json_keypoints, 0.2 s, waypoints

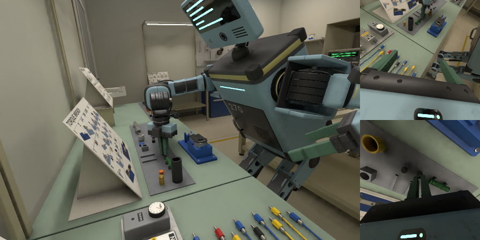R 481 -19 36, 0 1 -100, -67 74 0, 7. L 274 405 195, 34 -75 -58, -91 -41 0, 110. Base. Camera 631 651 368, -31 -91 -28, -94 34 -6
{"right": {"points": [480.6, -19.1, 156.0, 489.7, -28.6, 36.0, 471.4, -8.4, 36.1]}, "left": {"points": [233.9, 495.0, 264.1, 214.9, 378.9, 194.8, 333.6, 432.0, 195.4]}, "base": [0.0, 0.0, 0.000]}

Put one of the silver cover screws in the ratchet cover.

{"right": {"points": [481.7, -18.6, 168.0, 488.2, -26.3, 48.0, 474.8, -11.4, 48.0]}, "left": {"points": [233.7, 494.6, 264.7, 214.9, 378.8, 195.1, 333.3, 432.6, 194.9]}, "base": [0.1, -0.4, 0.000]}
